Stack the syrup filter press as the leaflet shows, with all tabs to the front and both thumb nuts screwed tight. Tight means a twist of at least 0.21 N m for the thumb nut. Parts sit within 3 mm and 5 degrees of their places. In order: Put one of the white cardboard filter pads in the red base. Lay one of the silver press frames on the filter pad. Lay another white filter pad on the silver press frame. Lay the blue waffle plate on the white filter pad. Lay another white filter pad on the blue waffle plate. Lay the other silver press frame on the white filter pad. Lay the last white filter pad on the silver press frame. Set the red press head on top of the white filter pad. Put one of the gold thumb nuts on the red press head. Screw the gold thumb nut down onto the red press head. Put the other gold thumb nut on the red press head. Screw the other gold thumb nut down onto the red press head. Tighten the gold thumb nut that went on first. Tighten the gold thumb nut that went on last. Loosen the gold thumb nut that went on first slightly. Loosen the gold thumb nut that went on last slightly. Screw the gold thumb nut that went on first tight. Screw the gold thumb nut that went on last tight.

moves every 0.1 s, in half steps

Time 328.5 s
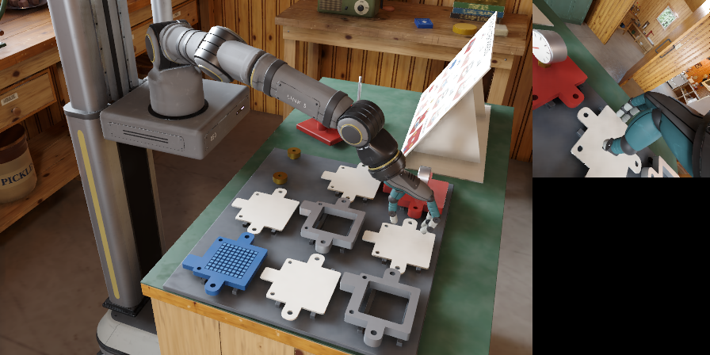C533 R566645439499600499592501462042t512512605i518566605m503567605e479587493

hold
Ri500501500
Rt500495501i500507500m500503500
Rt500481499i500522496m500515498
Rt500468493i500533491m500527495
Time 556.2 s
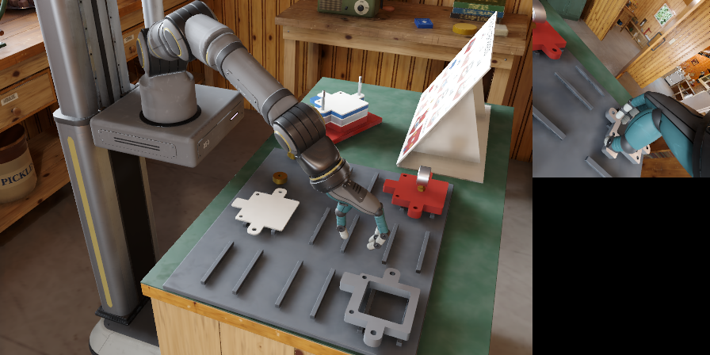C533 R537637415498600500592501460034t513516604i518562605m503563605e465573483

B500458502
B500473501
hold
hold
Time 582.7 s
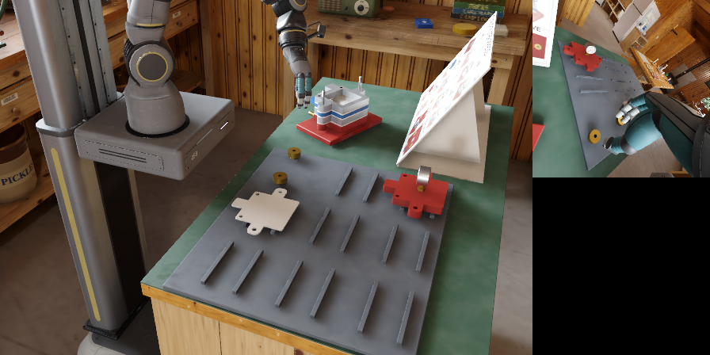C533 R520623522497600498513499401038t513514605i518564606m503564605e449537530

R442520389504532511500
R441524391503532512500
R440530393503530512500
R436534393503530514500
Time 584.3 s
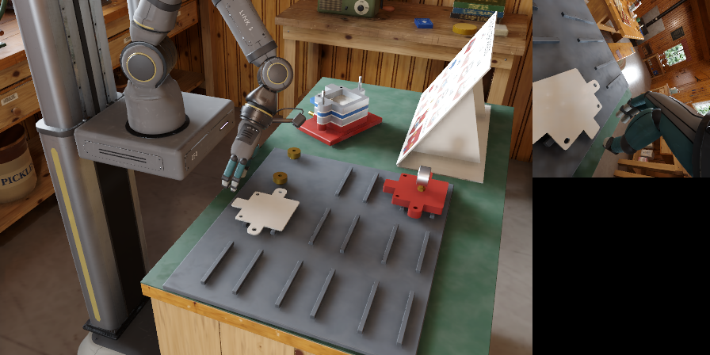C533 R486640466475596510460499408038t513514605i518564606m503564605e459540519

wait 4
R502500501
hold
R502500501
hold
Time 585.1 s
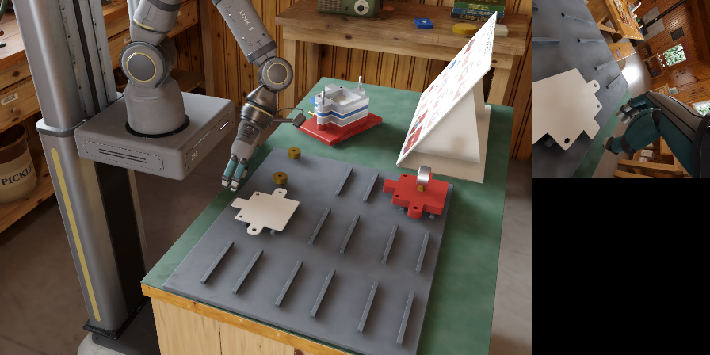C533 R486641466475596510460499408038t513514605i518564606m503564605e459540519

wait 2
R500500496 B500501500
R499500493 B500503500
R498500490 B500504500
R496500489 B500505500
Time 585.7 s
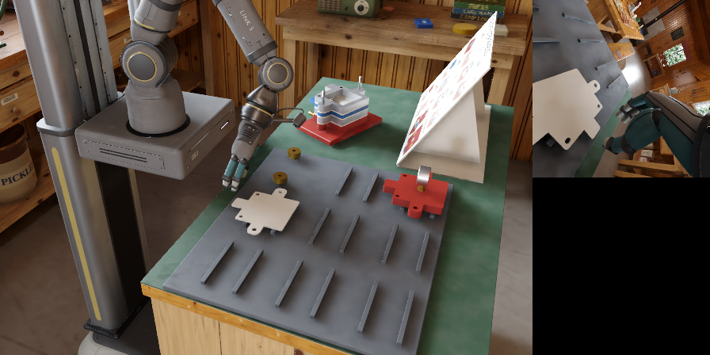C533 R486641466475596510460499408038t513514605i518564606m503564605e459540520

R496500485 B500507500
R493500482 B500508499
R494500480 B500509499
R491500476 B500510500
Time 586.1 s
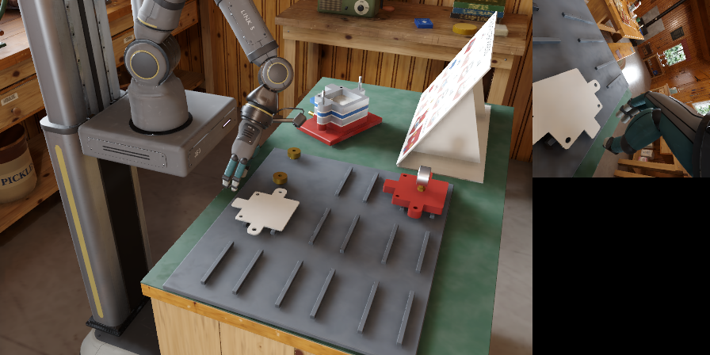C533 R486641467475596510460499408038t513514605i518564606m503564605e461540522

R492500474 B500512500
R491498472 B499513499
R489498469 B499514499
R488498467 B500514500
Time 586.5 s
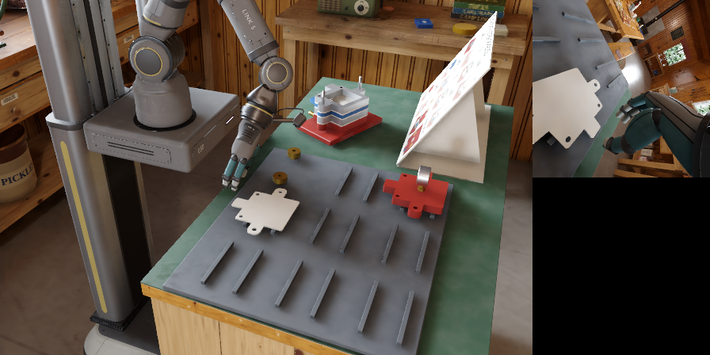C533 R486641467475596510460499408038t513514605i518564606m503564605e463540525

R488500467 B500515500
R489500465 B500516499
R487500464 B500517499
R486500461 B500517499
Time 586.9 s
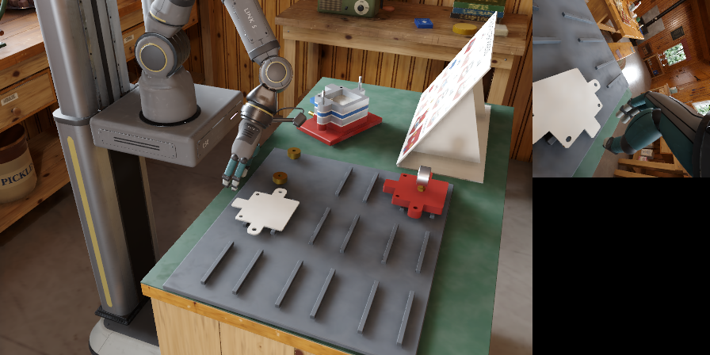C533 R486641467475596510460499408038t513514605i518564606m503564605e466541529

R487500459 B499517500
R486500461 B499517500
R485500460 B500518499
R485500460 B500518499
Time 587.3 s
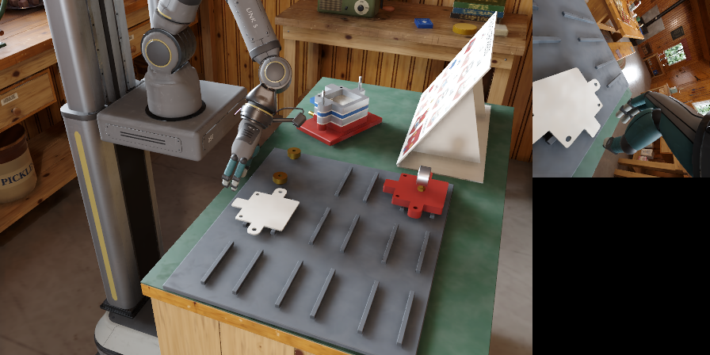C533 R486641467475596510460499408038t513514605i518564606m503564605e470542534

R487500459 B500518499
R485498460 B500517499
R487498459 B500517499
R486500461 B500517500
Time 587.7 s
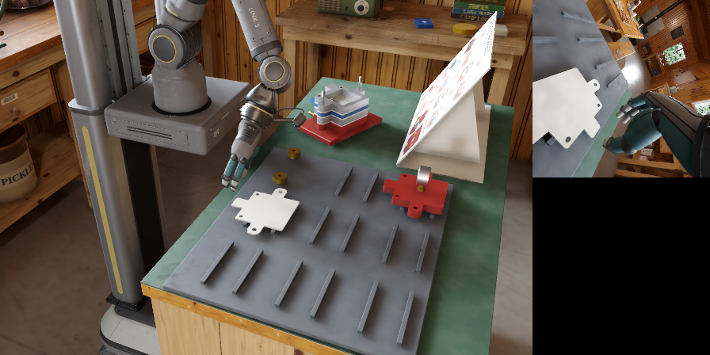C533 R486641467475596510459499409038t513514605i518564606m503564605e474543538

R487500464 B500517500
R487500466 B500516499
R489500465 B499515499
R488500467500498500500 B499514500
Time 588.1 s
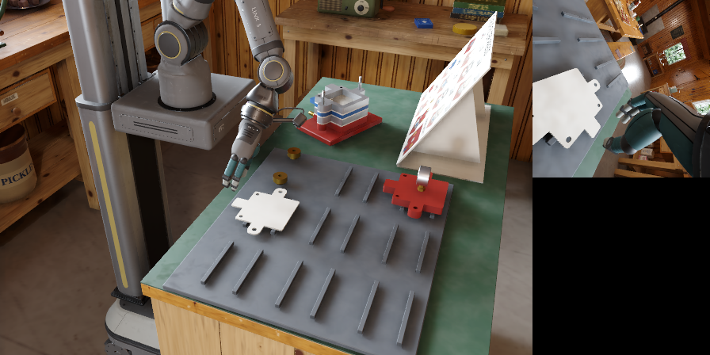C533 R486641467475596510459499409038t513514605i518564606m503564605e477544541

R489500469 B500513500
R491498472 B500512499
R492500474 B500511499
R491500476 B500510500
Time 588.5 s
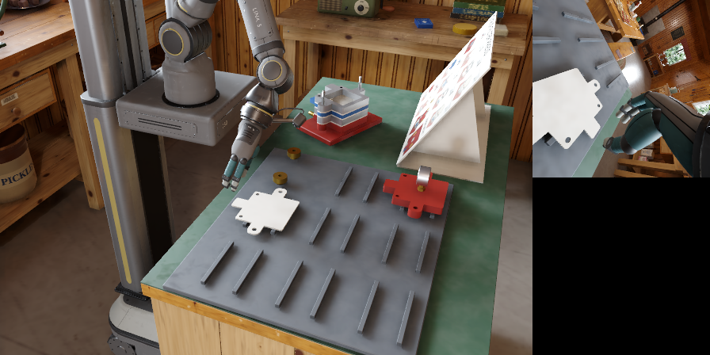C533 R486641467475596510460499408038t513514605i518564606m503564605e480546543

R492500479 B500509500
R495500482 B500508500
R496498485 B500506500
R497500488 B500505500
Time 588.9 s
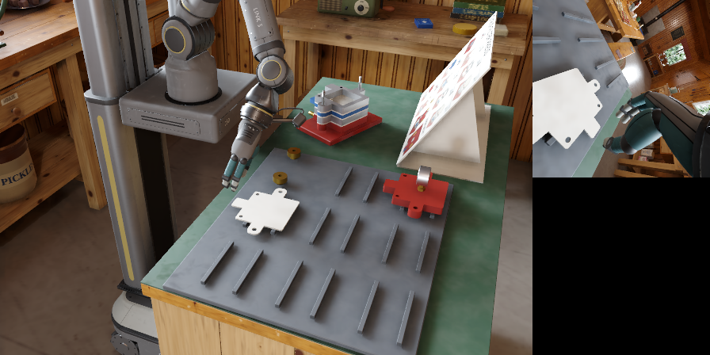C533 R486640467475596510460499408038t513514605i518564606m503564605e481547545

R496500489
B500502499
hold
hold
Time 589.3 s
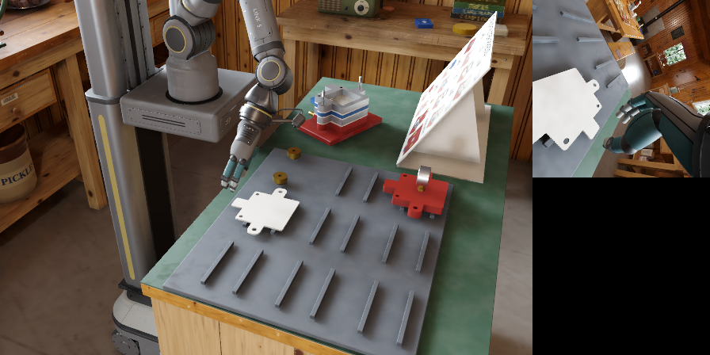C533 R485641466475596510460499408038t513514605i518564606m503564605e482547545

hold
R500506500
R500512500
R500520500
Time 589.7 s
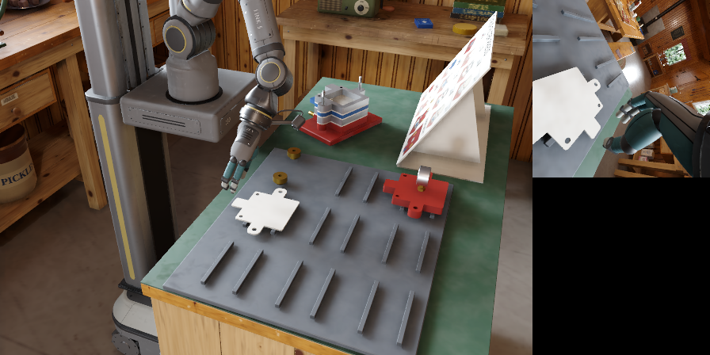C533 R485642466475596510460499408038t513514605i518564606m503564605e482547545

R503526499
R503532499
R503536497
R503534499
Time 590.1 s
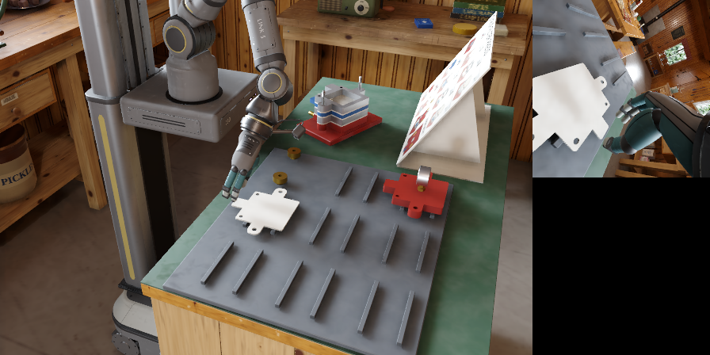C533 R486647466475596510460499408038t513514605i518564606m503564605e485550543

R503532499
R502526501
R502520501
R502516501
